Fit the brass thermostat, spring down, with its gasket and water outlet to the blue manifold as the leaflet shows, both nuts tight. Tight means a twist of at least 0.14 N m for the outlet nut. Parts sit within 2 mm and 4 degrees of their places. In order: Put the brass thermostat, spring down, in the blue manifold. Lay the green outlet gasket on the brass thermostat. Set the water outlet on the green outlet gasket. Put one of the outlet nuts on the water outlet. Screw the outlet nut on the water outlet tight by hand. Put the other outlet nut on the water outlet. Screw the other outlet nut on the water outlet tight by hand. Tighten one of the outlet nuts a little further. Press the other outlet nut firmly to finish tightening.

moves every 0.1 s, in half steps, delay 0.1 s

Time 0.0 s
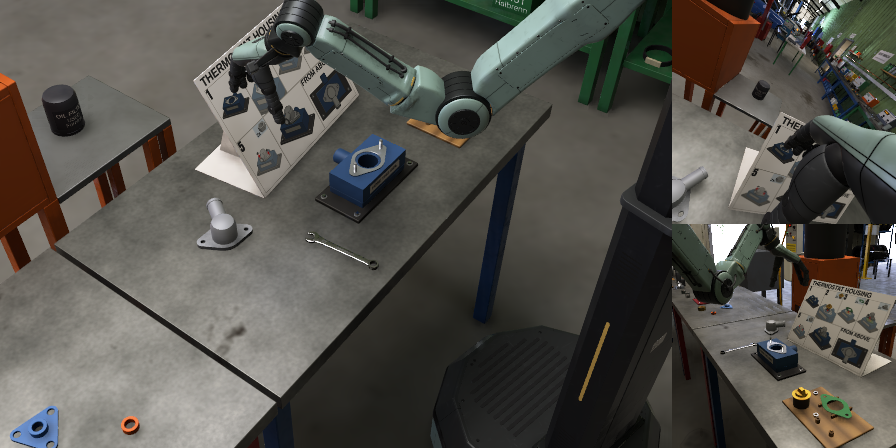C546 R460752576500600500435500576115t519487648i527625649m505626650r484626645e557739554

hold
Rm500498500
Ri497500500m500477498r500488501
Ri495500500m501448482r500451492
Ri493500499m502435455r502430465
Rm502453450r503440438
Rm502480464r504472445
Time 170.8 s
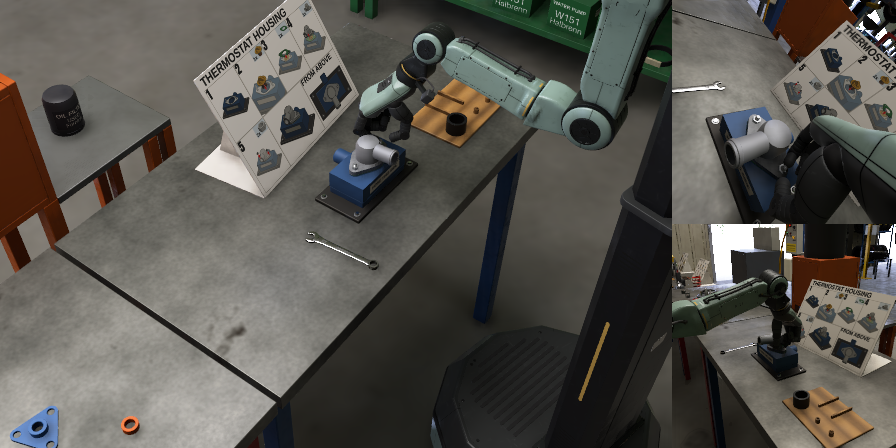C546 R526797597516599498402516514007t522539629i523578632m508552590r487548580e620746553

hold
R531508498500500496500
Ri506474483
hold
R534508497499506497500
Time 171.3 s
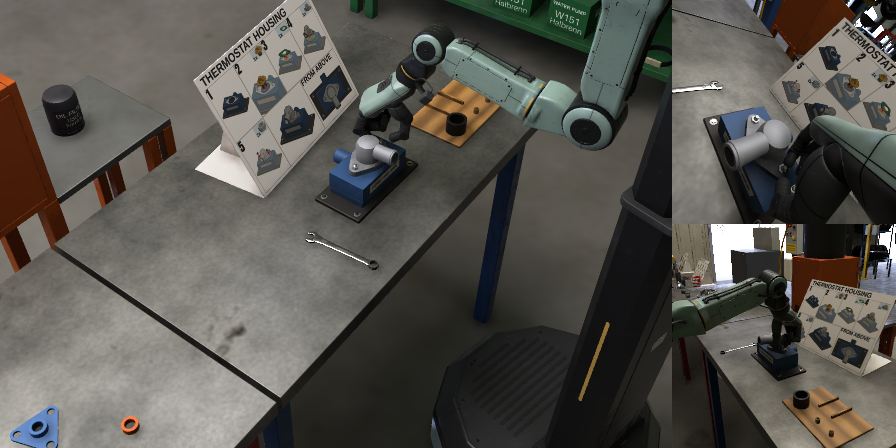C546 R526797597516599499403516515007t522539629i523578632m508552590r487548580e620746553

R537506494499514497500
R538506492499518497500
R535508493499520497500i506474483
R535508493499514497500
hold
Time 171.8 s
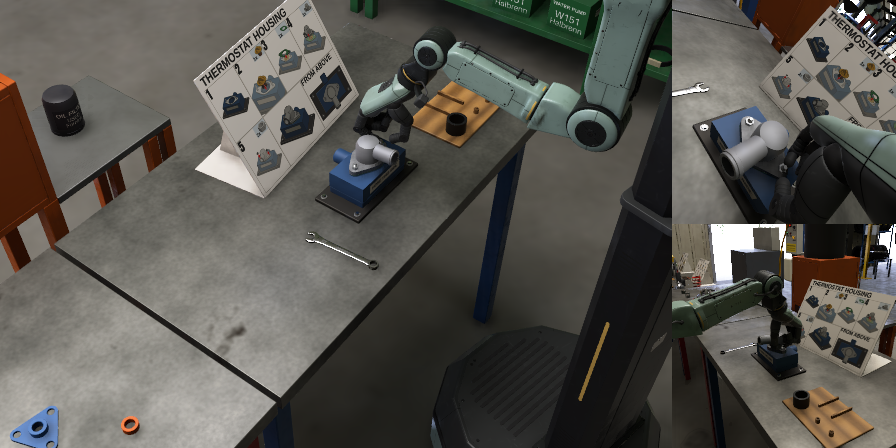C546 R526797596515599496406516529008t522539629i523579632m508552590r487548580e622746552

hold
R535506493499510497500
R536506491497518497500
R535506488499520497500
R533506488499518497500
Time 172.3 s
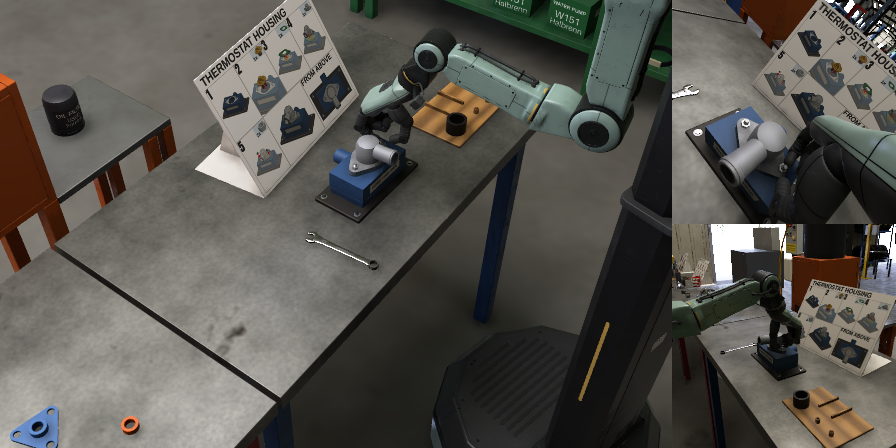C546 R526797596514599494410516540008t522539629i523579632m508552590r487548580e623746551

R535506488499510497500
hold
hold
R533506488500508496500
R534506486499516497500
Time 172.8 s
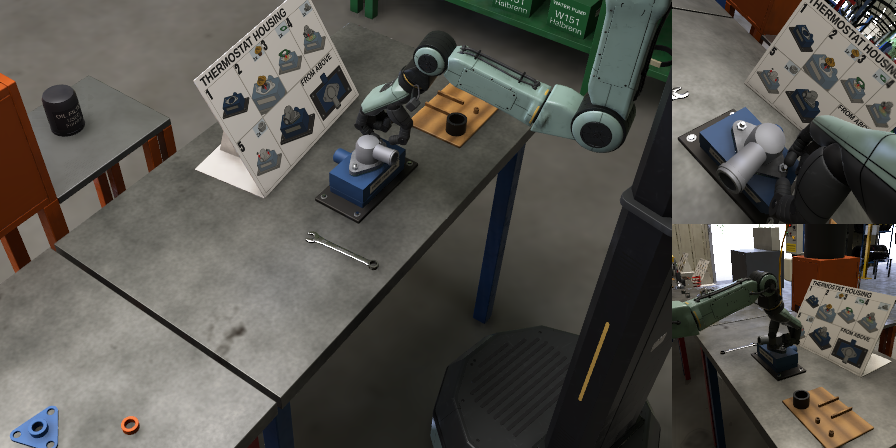C546 R526797596514599493412516545008t522539629i523579632m508552590r487548580e624746551

R533506483499518497500
R533506483499518497500
hold
hold
hold
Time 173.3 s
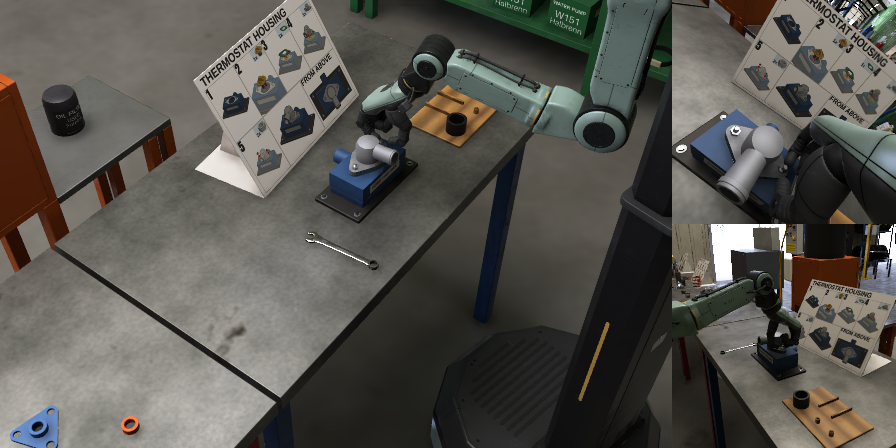C546 R526797595513599492419515556008t522539629i523579632m508552590r487548580e625746551

R533506483497508497500
R532506481497514497500
R532506481499516497500
R533506479499514497500
R533506479499508497500
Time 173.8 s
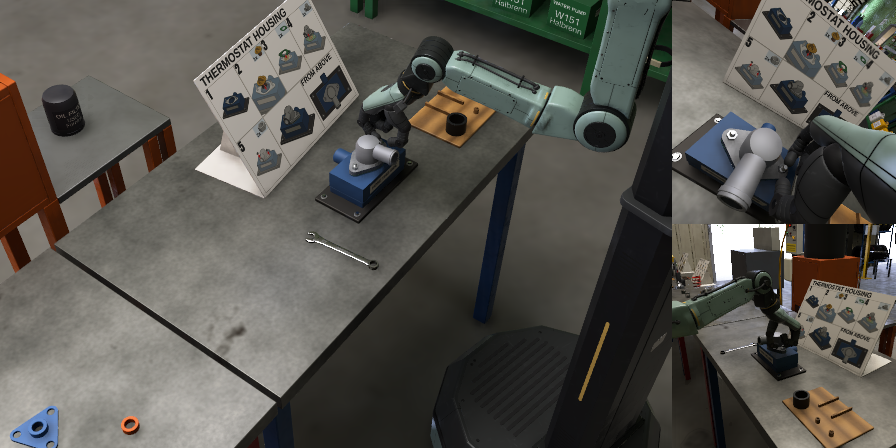C546 R526797594512599490425516565008t522539629i523580632m508552590r487548580e625746551

R532506481
hold
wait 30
R533508479498502495500
R534508480
R536508480499502497500
